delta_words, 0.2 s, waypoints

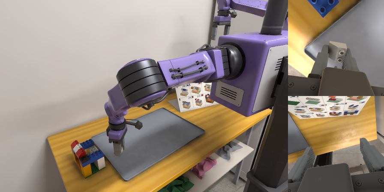R 470 165 1189, 0 100 0, 88 0 47, 94. L -115 555 623, -1 100 0, 21 0 98, 31. Base. Camera 640, -1 43 90, 100 2 0

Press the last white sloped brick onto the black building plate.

L left 43 up 53 near 18 cw 12 close 31 B500500500
